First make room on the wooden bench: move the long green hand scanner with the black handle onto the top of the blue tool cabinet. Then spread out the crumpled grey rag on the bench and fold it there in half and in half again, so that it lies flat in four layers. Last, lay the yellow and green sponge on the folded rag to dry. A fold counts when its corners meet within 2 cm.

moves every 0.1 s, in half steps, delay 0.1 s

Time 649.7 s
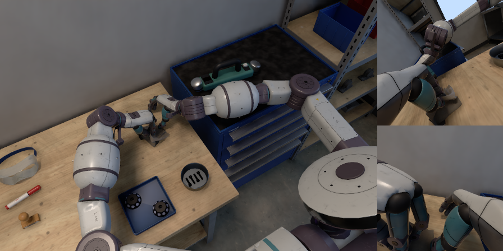C555 R454750442451587495458481589079t520508653i530608654m506608654e606713441 L450743417513599509421516441000t520453654i531437655m506439653e430703290

R528508522 L524522517490500514500
R525508519t495498500 L522522517490500514500
R522508517 L519520516491502511500
R518508515 L515516514492502510500
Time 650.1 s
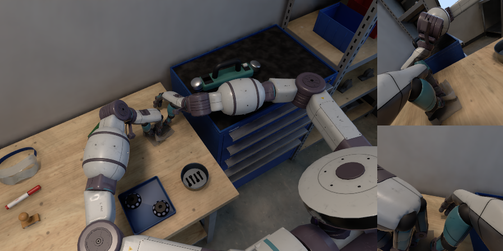C555 R459749445451587495458481589080t520508654i530608654m506608654e612713442 L454748420503600502419504441000t520453654i531437655m506439653e431702296

R511508509t496498499 L510510510496500508500
R505508504
L500502500
R500508503
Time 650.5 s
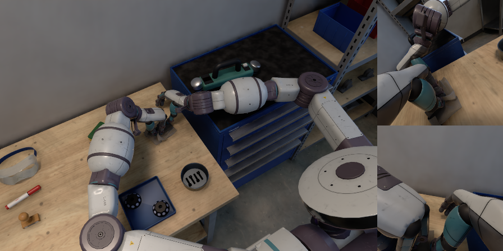C555 R460750446451587495458481589080t521508653i530608654m506608654e614713443 L455749421500600500419500441000t520453654i531437655m506439653e432701298

hold
R501508502503500500500t496499500
Lt505465485i497524489
Rt496500500 Lt504478491i498511495m500498499
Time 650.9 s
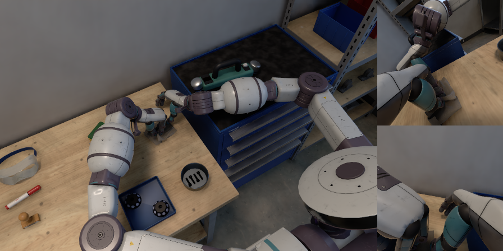C555 R460749446451587496458481589081t521507653i530608654m506608654e614713443 L455749421500600500419500441000t520453654i531437655m506439653e432701298

Lt502506499i499487501m500486501
Lt501526500i499473501m500472502
Lt502531500i500468499m501474501
Lt500524500m500482500
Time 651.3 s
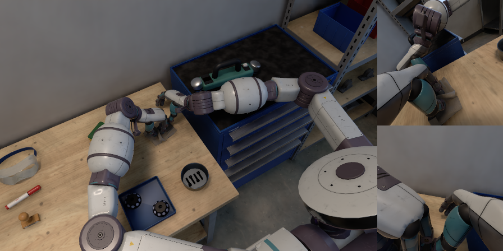C555 R460749446451587495458481589080t521507653i530608654m506608654e614713443 L455749421500600500419500441037t521472654i530414656m506415654e432701297

Rt497500500 Lt500508500i500489499m500489500
Li500498500
L501502502m500494501
Lm500495501
L501500502m500495501
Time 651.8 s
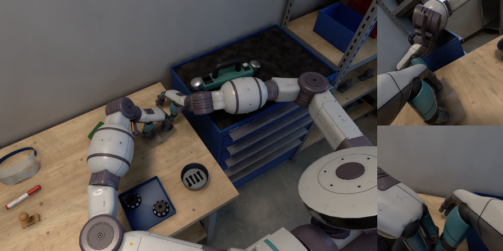C555 R461749446451587495458481589080t521508653i530608654m506608654e614713443 L455749421500600500420500441054t521480654i530404655m506406654e432701297

L498494501504500495500m500495501
R498508501 L497488500508500490500m500495500
L494486499510500486500m500496500e497504485
L494488499511500485500e496510481
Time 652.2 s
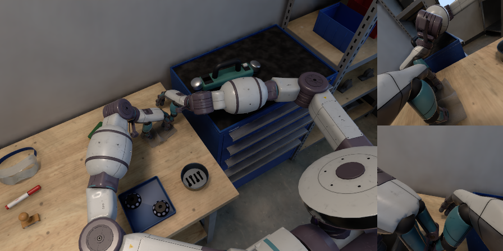C555 R461749446451587495458481589080t521508653i530608654m506608654e614713443 L455747420506600505420508441057t521480654i530404655m506401655e431702295

L494490499515498480500m500502500e494524475
L494494499517496476500m500503500e494532467
L493496500519494475500
L494502499517496476500
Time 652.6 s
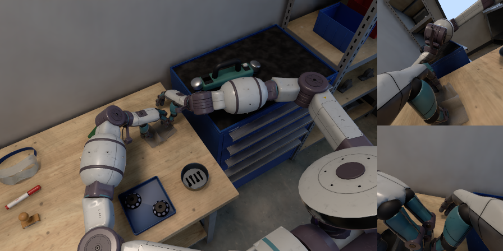C555 R460749446451587496458481589080t521507653i530608654m506608654e614713443 L455744421522596517424528441056t521480654i530404655m506403655e430708289

Rt498500499 L494510499515496482500
L493514497511496488500
hold
L497504500502500496500
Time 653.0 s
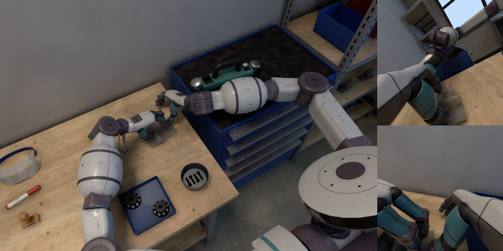C555 R460750446451587496458481589081t521507653i530608654m506608654e614713443 L454746420531592525429540442055t521480654i530404655m506404655e430713285

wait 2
Rt498501500
Rt498501501
L501508502
L500510503
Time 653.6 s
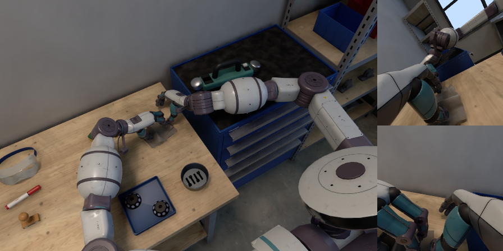C555 R461750446451587496458481589080t521507653i530608654m506608654e614713443 L454746420532591526429541442055t521480654i530404655m506404655e430713285

L498506501
L496504498t500501500
L489504491
L482506485t500502500
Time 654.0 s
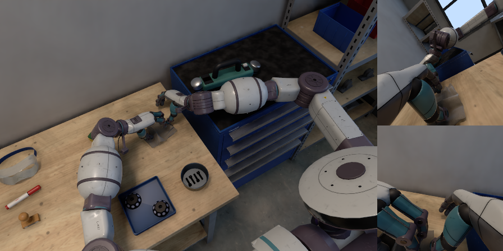C555 R461749446451587495458481589080t521508653i530608654m506608654e614713443 L454746420532591525429540442053t521478653i530404655m506404655e430714284

L478508483t500503500
L478510483t500504500
L478510483t500505500
L478510483t499507500
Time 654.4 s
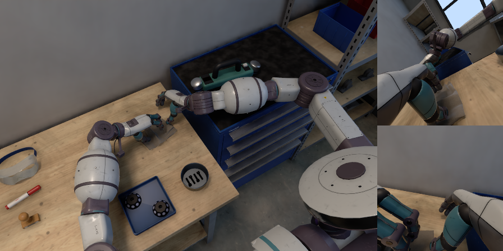C555 R461749446451587496458481589080t521508653i530608654m506608654e614713443 L450747416532591526429541442051t522475653i530404655m506404655e429714281

L477512482t499508501
L477514482t499509501
L477514482t499511501
L477514485t500513501
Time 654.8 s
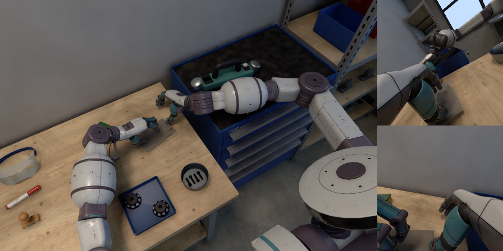C555 R461749446451587496458481589080t521508654i530608654m506608654e614713442 L446747413532591526429541442048t521473652i530404655m506404655e429715278

Lt500515501
L492512496t500517501
Rt497500499 Lt500518501
Lt500518501
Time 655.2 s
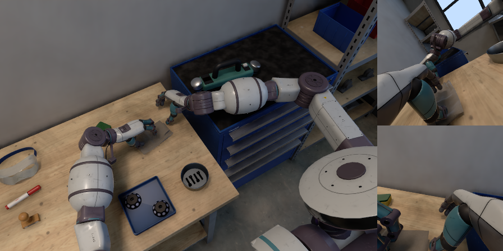C555 R461750446451587496458481589080t522508654i530608654m506608654e614713442 L444747411531591526429541442050t521475652i530404655m506404655e429715277

hold
R498500501t499503500i500496500m500496500 L496508501t500503502i500504500m500504500
R498486501t499507500i500492500m500493500 L496496501t500500501i500503500m500502500
R500470500t500510500i500489500m500490500 L497486500t501487499i500509499m500505499
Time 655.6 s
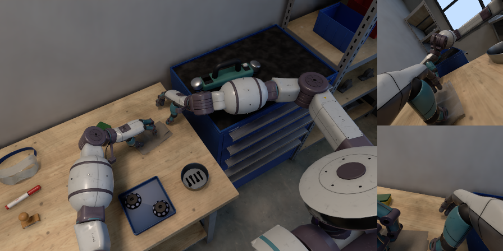C555 R461749446451587496458480589077t521509653i530606654m506607654e614712443 L444747411531592525429540442051t522477653i530406655m506406655e429715278

R506454498t501511500i500489500m500489500 L500478500t500499500i500502500m500502500
R517444493500498497500t500511500i500489500m500489500 L503474500t500495499i500504499m500503499
R528442488501496494500t500510500i500495500m500490500 L502472503t499505500i500498500m500501500e500482503
R543440482502492489500t500508500i500495500m500495500 L501476509500500503500i500498500e500482510
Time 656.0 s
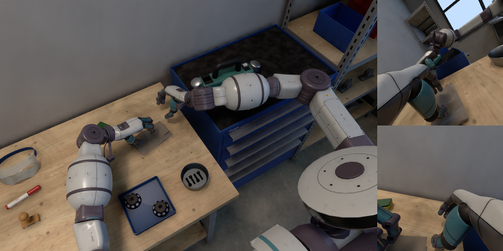C555 R463739445452587496457480588051t521522653i530592654m506593654e616706443 L444742411532591526429541442042t522472653i530411654m506409654e429713278

R558436474503488483500t500502500i500497500m500497500 L503484515495498506500
R569432469505486479500t500502500 L509492520491498509500
R573434465504484478500m500498500 L511496526489498512500
R575436467504484478500t501509499i500495499m500496499 L512500531489500515500
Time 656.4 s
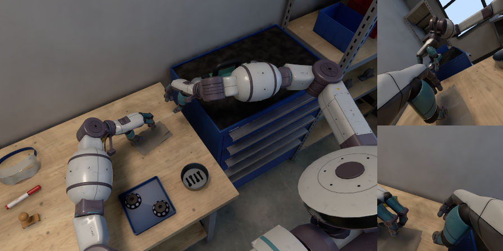C555 R476726439463593495448483584042t521527653i530589654m506589654e625693444 L445739415527594522428535440046t521475653i530409654m506409654e430709283

R577442470504484478500t500501500i500499500m500499500 L511502534490500514500
R582448471503484480500t500505500i500497500m500498500e553450495 L511502534489498512500
R589454469505486482500t499496501i500502501m500502501e559452493 L511502534488498514500
R591460470505488482500 L514500534489498515500
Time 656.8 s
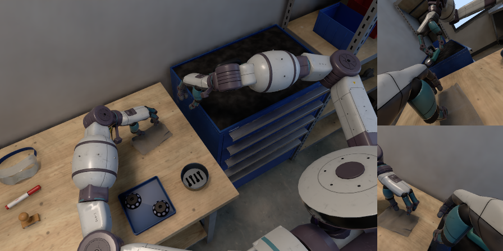C555 R494714433477597496437488576035t522531653i530586654m506587654e637682442 L447740422517598514426522437046t521476653i530409654m506409654e431705293

R592464472505488482500 L513502532490498514500
R592464474503486483500i500501500 L510502532489500512500
R594466473503486483500 L511504529489500512500
R592466474506488484500 L510500525491498511500e510478535
